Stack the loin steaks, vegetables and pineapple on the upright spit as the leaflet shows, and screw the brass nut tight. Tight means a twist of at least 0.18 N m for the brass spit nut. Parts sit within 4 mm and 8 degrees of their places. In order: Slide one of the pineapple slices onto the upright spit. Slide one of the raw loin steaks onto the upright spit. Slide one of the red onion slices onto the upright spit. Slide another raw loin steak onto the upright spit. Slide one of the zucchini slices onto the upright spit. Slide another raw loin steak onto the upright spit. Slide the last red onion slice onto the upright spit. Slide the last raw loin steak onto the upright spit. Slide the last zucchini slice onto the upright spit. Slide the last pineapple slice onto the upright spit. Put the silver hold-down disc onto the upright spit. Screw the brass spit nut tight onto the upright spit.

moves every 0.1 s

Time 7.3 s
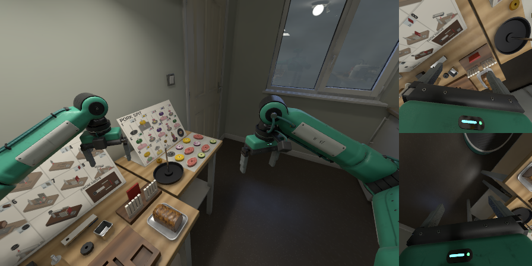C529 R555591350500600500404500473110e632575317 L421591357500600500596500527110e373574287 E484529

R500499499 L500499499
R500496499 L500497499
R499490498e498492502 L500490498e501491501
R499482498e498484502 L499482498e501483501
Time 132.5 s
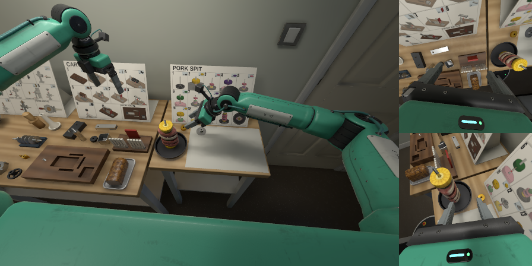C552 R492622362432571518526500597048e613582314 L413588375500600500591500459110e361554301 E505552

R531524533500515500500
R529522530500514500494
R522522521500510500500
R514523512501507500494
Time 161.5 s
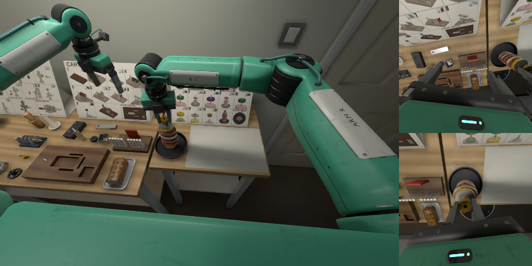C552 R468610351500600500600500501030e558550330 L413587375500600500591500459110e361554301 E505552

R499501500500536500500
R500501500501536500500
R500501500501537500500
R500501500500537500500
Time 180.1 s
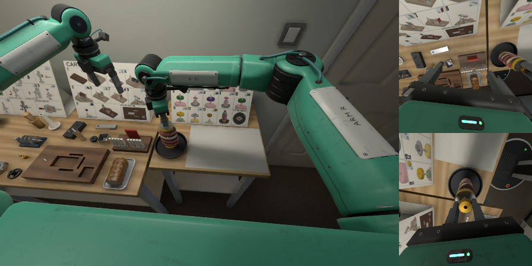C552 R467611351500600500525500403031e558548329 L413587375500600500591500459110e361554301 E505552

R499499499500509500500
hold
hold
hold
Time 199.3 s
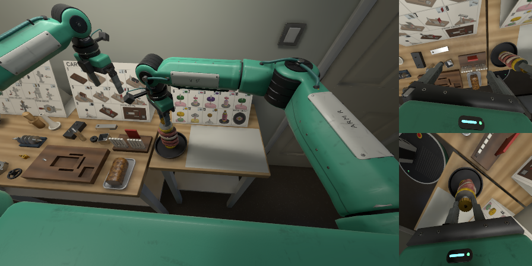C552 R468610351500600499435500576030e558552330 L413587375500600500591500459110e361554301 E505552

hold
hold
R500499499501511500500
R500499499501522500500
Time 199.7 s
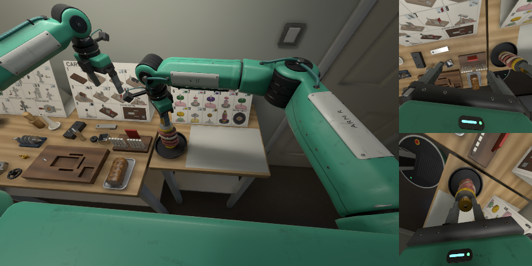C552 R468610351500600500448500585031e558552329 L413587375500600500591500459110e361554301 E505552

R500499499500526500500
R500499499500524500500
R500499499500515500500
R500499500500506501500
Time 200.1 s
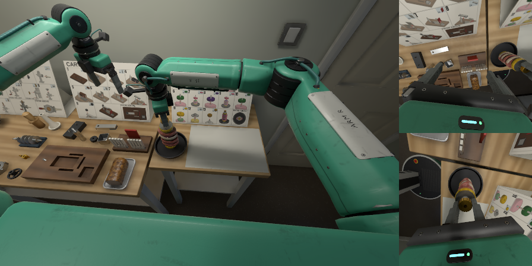C552 R468611351500600500473500596031e558552329 L413587375500600500591500459110e361554301 E505552

hold
hold
R500499500500511500500
R500499500500522500500
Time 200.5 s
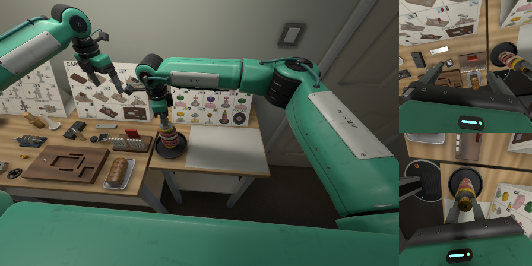C552 R468611351500600499485501599031e558552330 L413587375500600500591500459110e361554301 E505552

R500499500501526500500
R500499500501524500500
R500499500500515500500
R500499500500506500500
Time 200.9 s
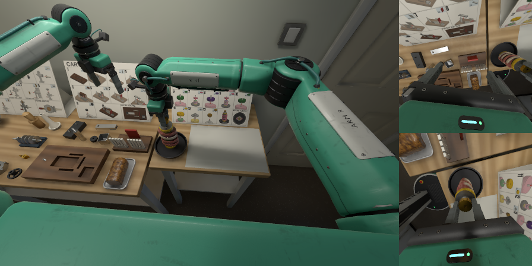C552 R468611351500600499513501599031e558551330 L413587375500600500591500459110e361554301 E505552

hold
hold
R500499500501511501500
R500499500501522501500
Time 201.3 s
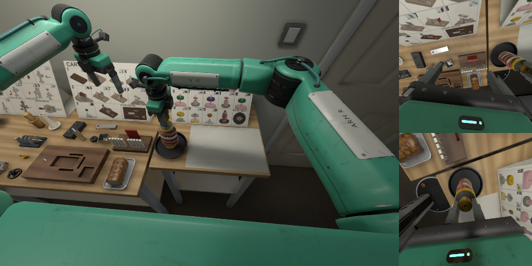C552 R468611351500600500525500597031e558551330 L413587375500600500591500459110e361554301 E505552

R500499500500526500500
R500499500500525500500
R500499500500516500500
hold
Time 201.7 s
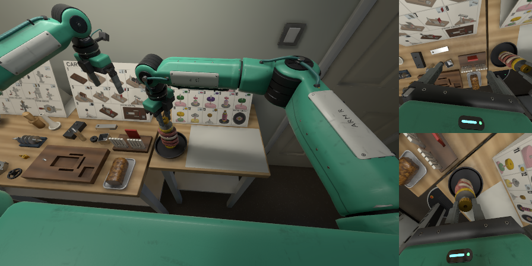C552 R468611351500600499551501586031e558551330 L413587375500600500591500459110e361554301 E505552

hold
R500499500501511501500
R500499500501522501500
R500498500501526500500
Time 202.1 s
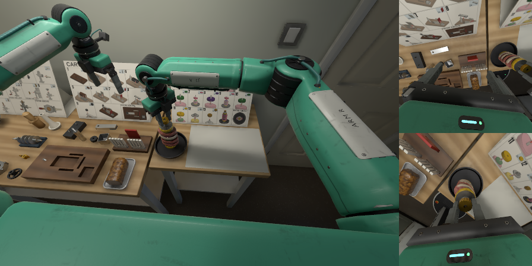C552 R468611351500600500568500573031e558551330 L413587375500600500591500459110e361554301 E505552

R500498500500525500500
R500498500500516500500
hold
hold
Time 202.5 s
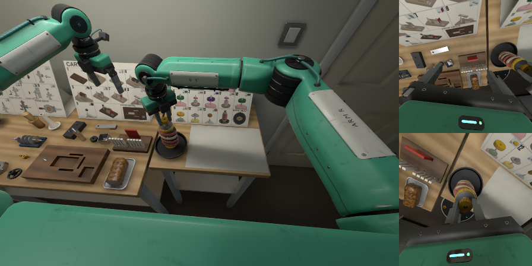C552 R468611351500600499580500559031e558551329 L413587375500600500591500459110e361554301 E505552

R500498500501511500500
R501498500501522500500
R501498499500527500500
R501498499500525501500
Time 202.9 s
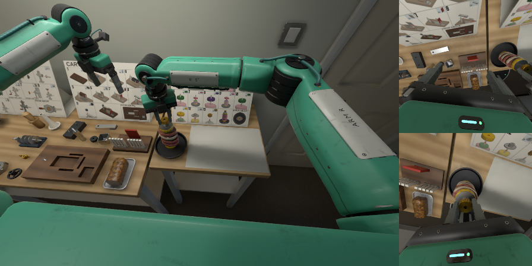C552 R468610352500600500595500532032e558550329 L413588375500600500591500459110e361554301 E505552

R501499498500515500500
R501499498500506500500
hold
hold
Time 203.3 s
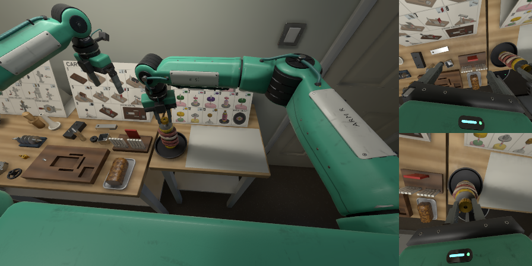C552 R468610352500600500597500523031e558550329 L413587375500600500591500459110e361554301 E505552

R501499498500507500504
R502499498500514500500
R501499498500517500500
R501499498500516500500
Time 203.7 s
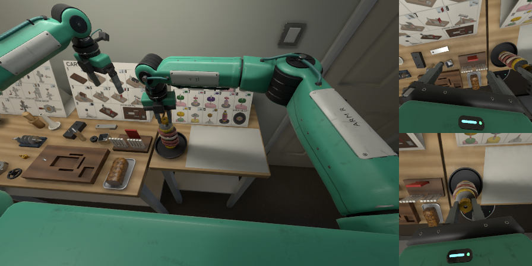C552 R468610351500600500600500507030e558550329 L413587375500600500591500459110e361554301 E505552

R501499498500510500500
R501499498500504500500e499505500
hold
hold
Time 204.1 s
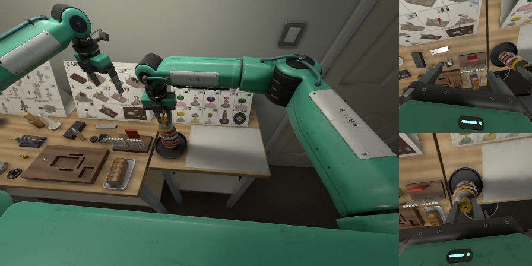C552 R468610351500600500600500498030e558550329 L413587375500600500591500459110e361554301 E505552

R501499498500508500500
R501499498500515500500
R501499498500517500500
R501499498500516500500
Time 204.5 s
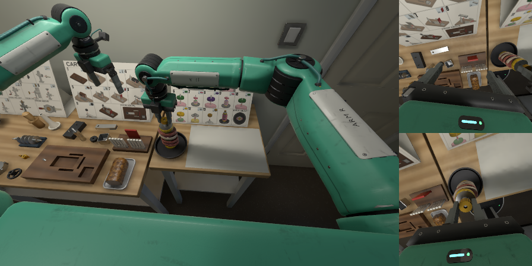C552 R468610351500600500598500478030e558550329 L413587375500600500591500459110e361553301 E505552

R501499498500511500500
hold
hold
R501500498500508500500
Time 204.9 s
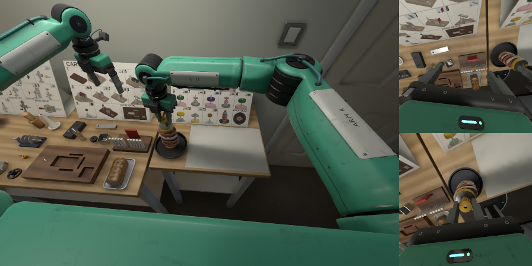C552 R468610351500600500596500471030e558550329 L413587375500600500591500459110e361553301 E505552

R501500498500515500500
R501500498500517500500
R500500498500516500500
R500500498500510500500
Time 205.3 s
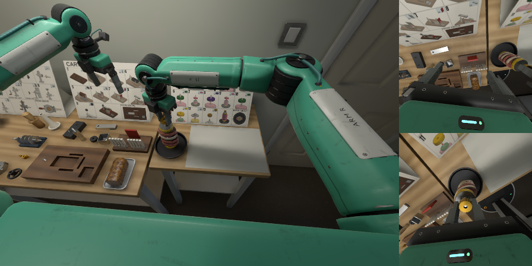C552 R468610351500600500586500449030e558550329 L413587375500600500591500459110e361553301 E505552

hold
hold
R501500498500508500500
R501500498500515500500
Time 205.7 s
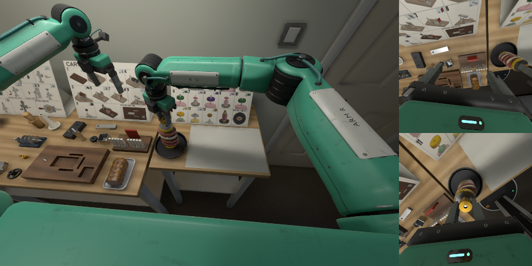C552 R468610351500600500582500442030e558550329 L413587375500600500591500459110e361554301 E505552

R501500498500517500500
R500500498500516500500
R500500498500511500500
hold
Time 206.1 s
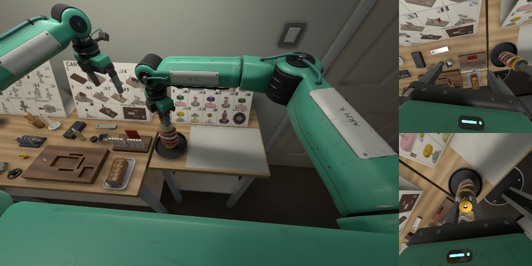C552 R468610351500600500569500428030e558549329 L413587375500600500591500459110e361554301 E505552

hold
R500500498500507500500
R500500498500514500500
R500500498500517500500
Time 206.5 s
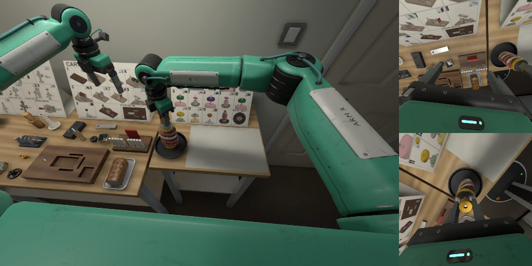C552 R468610351500600500559500419030e558549329 L413587375500600500591500459110e361554301 E505552

R500500498500517501500
R500500498500511501500
hold
hold
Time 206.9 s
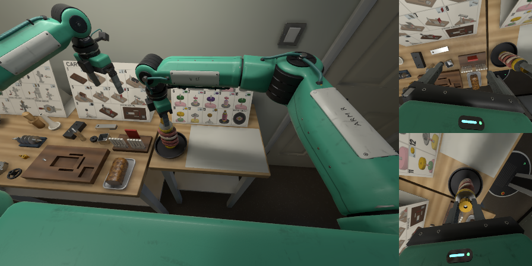C552 R468610351500600500548500413030e558549329 L413587375500600500591500459110e361554301 E505552

R500500498500507500500
R500500498500515500500
R500500498500517500500
R500500498500516500500
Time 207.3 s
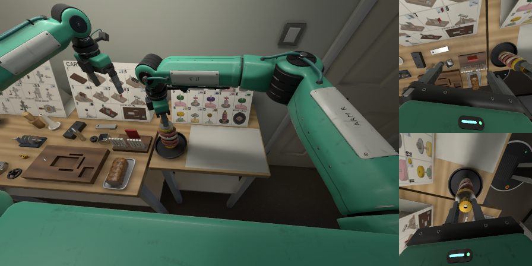C552 R468610351500600500531500405030e558549329 L413587375500600500591500459110e361554301 E505552

R500500498500511500500
hold
hold
R500500499500500500514
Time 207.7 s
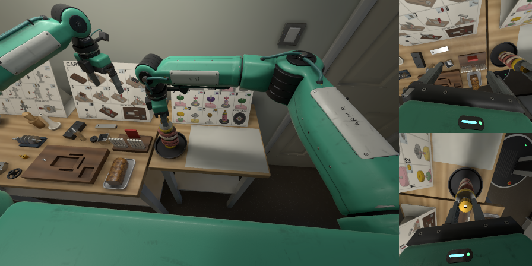C552 R468610351500600500524500403030e558548329 L413587375500600500591500459110e361554301 E505552

R500500499500500500511
hold
hold
hold
hold
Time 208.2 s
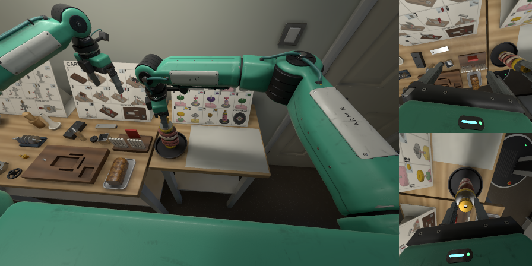C552 R468611351500600500524500403041e558549329 L413587375500600500591500459110e361554301 E505552

hold
hold
R501499498500490500500
R502499498500478500500
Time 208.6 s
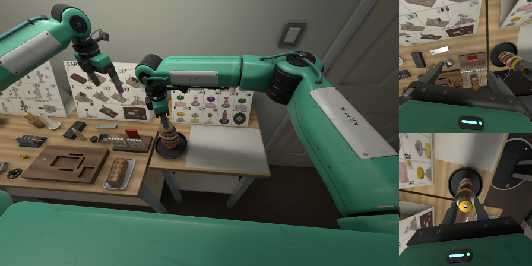C552 R468611351500600500534500406041e558549329 L413587375500600500591500459110e362553301 E505552

R502499498500465501500
R501499499500455501500
R501499499500451500500
R500499499501450500500
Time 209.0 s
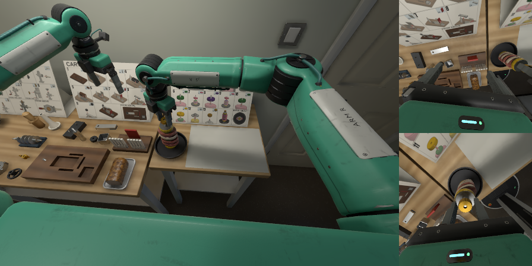C552 R468611351500600499585500447041e558550329 L413587375500600500591500459110e361553301 E505552

R500499499501450500500
R501499498500451500500
R501499498500451500500
R501499499500450501500
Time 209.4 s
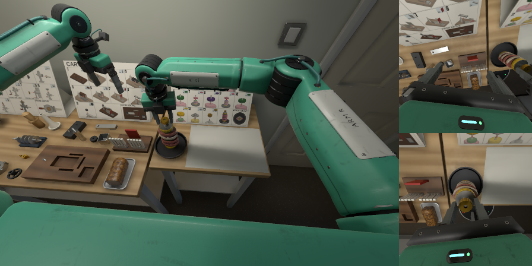C552 R468611351500600500600500510041e558551329 L413587375500600500591500459110e361553301 E505552

R501499499500450501500
R501499499501451500500
R501499499501451500500
R501499499500450500500
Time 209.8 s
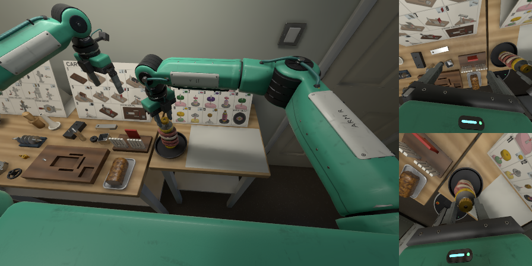C552 R468611351500600500559500581041e558551329 L413587375500600500591500459110e361553301 E505552

R501499499500450500500
R501499498500450500500
R501499498500450500500
R501499498500451500500
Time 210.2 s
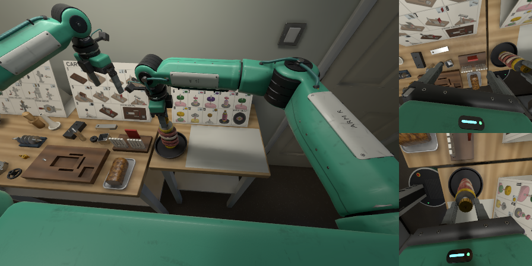C552 R468611351500600500497500600041e558552329 L413587375500600500591500459110e361553301 E505552

R501500499500451500500
R501500499500450501500
R502499499500450501500
R502499499500451500500
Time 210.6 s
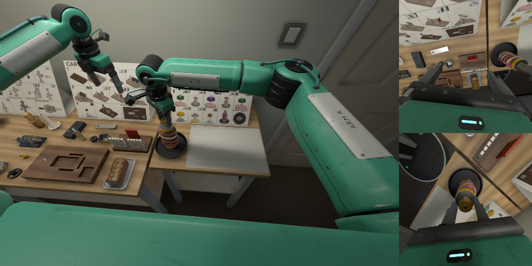C552 R468611351500600500424500565041e559553329 L413587375500600500591500459110e361554301 E505552

R501499499500451500500
R500499499500450500500
R500498499500450500500
R501498499500450500500
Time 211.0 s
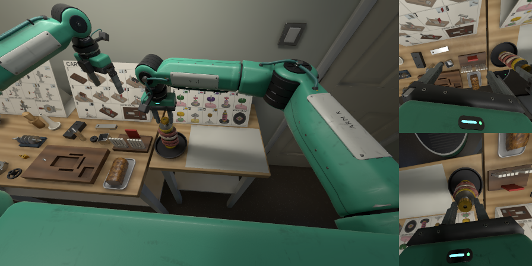C552 R468611351500600499400500495041e558553329 L413587375500600500591500459110e361553301 E505552

R501499498501451500500
R501499498501453501500
R501499499500461500500
R502499499500471500500
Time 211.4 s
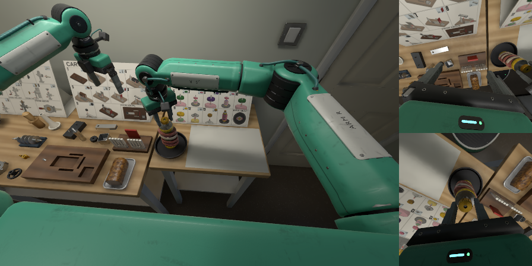C552 R468611351500600500422500437041e559554329 L413587375500600500591500459110e361553301 E505552

R501499498500484500500
hold
hold
R501499499
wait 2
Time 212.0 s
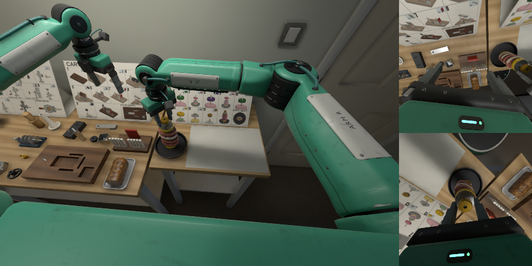C552 R468611351500600500428500430041e559554329 L413587375500600500591500459110e361553301 E505552

R501499499
R501499500500500500494
hold
R501499499500500500494
hold
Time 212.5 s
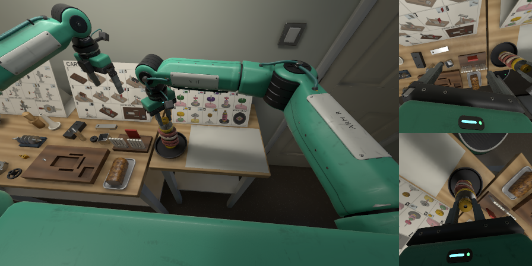C552 R468611351500600500428500430031e558554329 L413587375500600500591500459110e361553301 E505552

R501499499500500500494
hold
R501499499500502500500
R501499499501508500500
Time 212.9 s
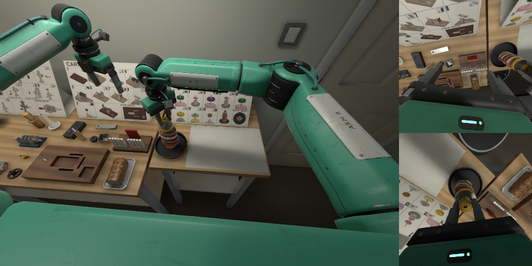C552 R468611351500600499428500430030e558554329 L413587375500600500591500459110e361553301 E505552

R502499499501514500500
R502499499500517500500
R501499499500517500500
R501499500500511501500
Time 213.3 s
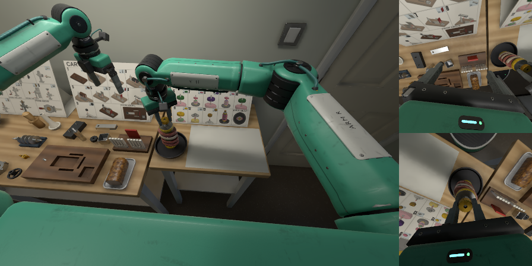C552 R468611351500600500415500448032e558553330 L413587375500600500591500459110e362554301 E505552

R501499499500504500504
R502499499500501500500
hold
hold
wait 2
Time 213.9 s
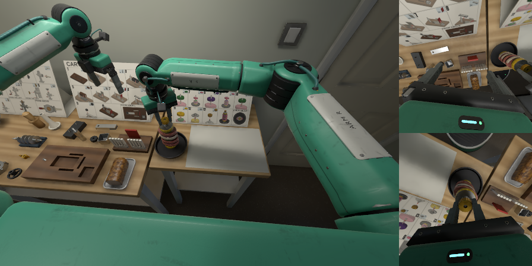C552 R468611351500600500413500451031e559553329 L414587375500600500591500459110e362553301 E505552

R502499499500507500500
R502499499500515500500
R501499500500518500500
R501499500500517500500
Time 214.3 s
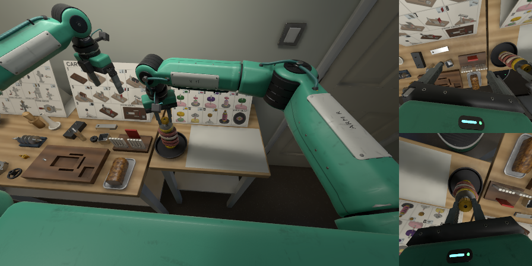C552 R468611352500600499405500470031e559553330 L414587375500600500591500459110e362554301 E505552

R501499499501510500500
R501499499501503500504
R501499499500501500500
hold
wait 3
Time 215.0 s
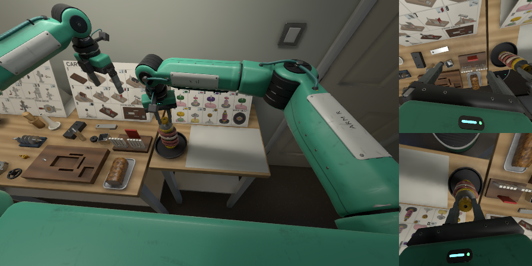C552 R468611352500600500403500475030e558553329 L413587375500600500591500459110e361554301 E505552

R501499499500508500500
R501499499500515500500
R502499499500518500500
R502499499500517500500
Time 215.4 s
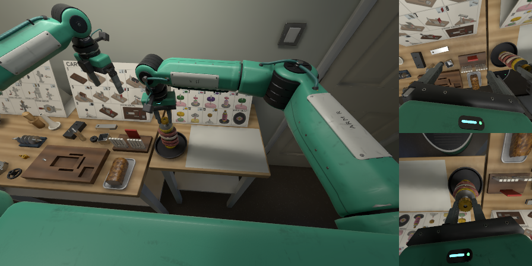C552 R468611352500600500400500495031e559553329 L413587375500600500591500459110e362554301 E505552

R502499499500510500504
hold
hold
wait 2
R501499499500508500490
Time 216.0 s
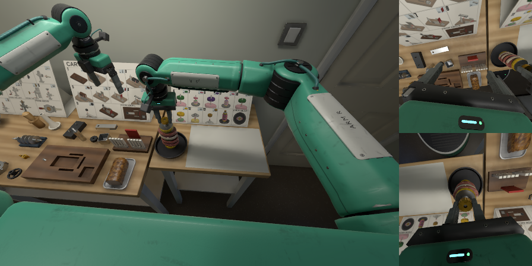C552 R468611352500600499400500502031e559553329 L414587375500600500591500459110e362553301 E505552

R501499499500515500500
R501499498501518500500
R501499498501517500500
R501499499500510500500
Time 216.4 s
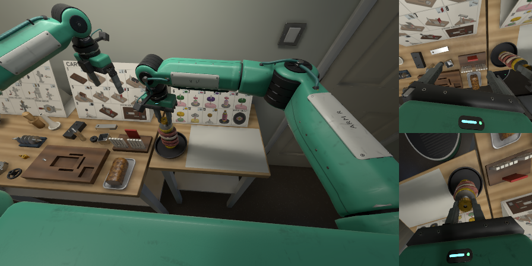C552 R468611352500600500403500525031e559553329 L413587375500600500591500459110e361553301 E505552

hold
R500499499500501500500
hold
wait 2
R501499499500508500500
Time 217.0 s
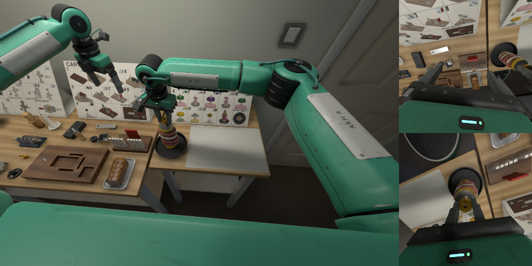C552 R468611352500600500403500526030e558553329 L413587375500600500591500459110e361554301 E505552

R501499498500515500500
R501499498500518500500
R500499498500517500500
R500499499500511500500
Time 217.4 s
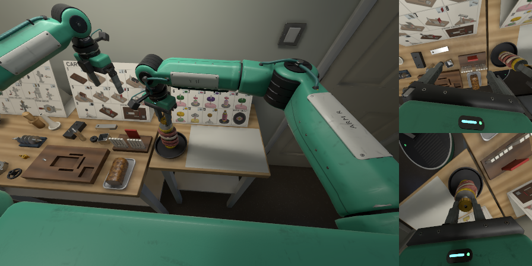C552 R468611351500600500413501549031e558553329 L413587375500600500591500459110e361554301 E505552

R500499499500505501500
hold
hold
R501499499501508500500
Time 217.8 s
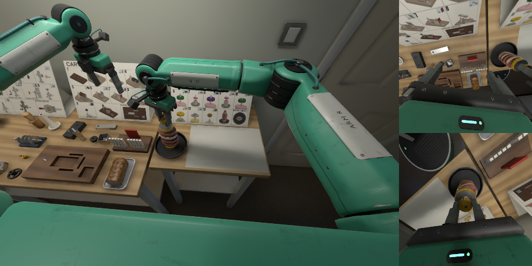C552 R468611351500600499414500551031e558553329 L413587375500600500591500459110e361554301 E505552

R501499499501515500500
R500499499500517500500
R500499498500516500500
R500499498500511500500
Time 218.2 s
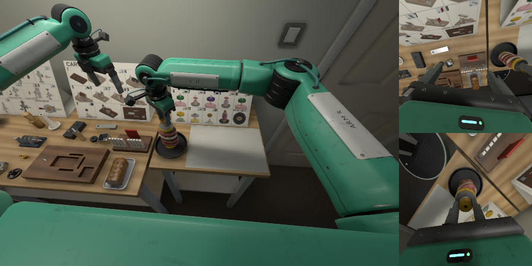C552 R468611351500600500427500568031e558553329 L413587375500600500591500459110e361554301 E505552

hold
hold
R501499499500500501519
hold
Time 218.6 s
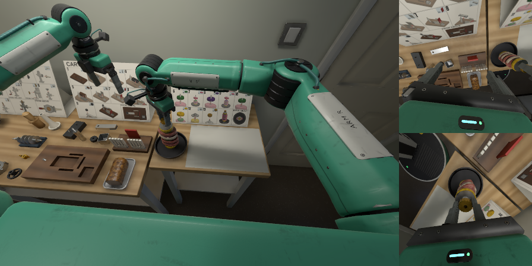C552 R468611351500600500430500571043e559553329 L413587375500600500591500459110e361554301 E505552

hold
hold
R501499499
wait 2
R501492498
R500483498
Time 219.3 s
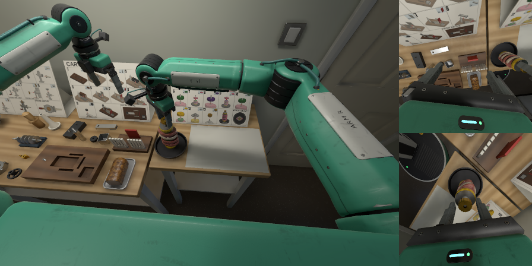C552 R468610351500600500430500571050e559552329 L413587375500600500591500459110e361553301 E505552

R501476499
R502474499
R504474498
R508476496500500500510
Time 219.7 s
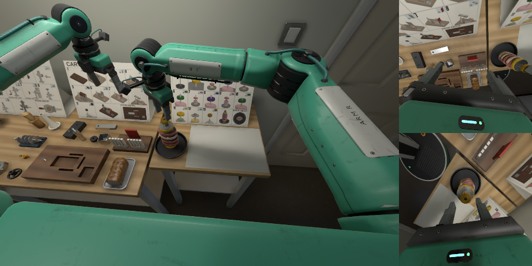C552 R468599351499600500430500571050e559547329 L413587375500600500591500459110e361553301 E505552

R518480491
R529485485500500500512
R539489481
R544492478500500500512
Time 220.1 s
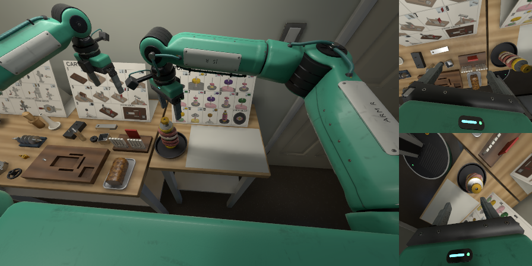C552 R477593347499600500430499571072e572543329 L414587375500600500591500459110e362553301 E505552

R546494477
R546494477499500499512
R545494477
R544494477500500500510
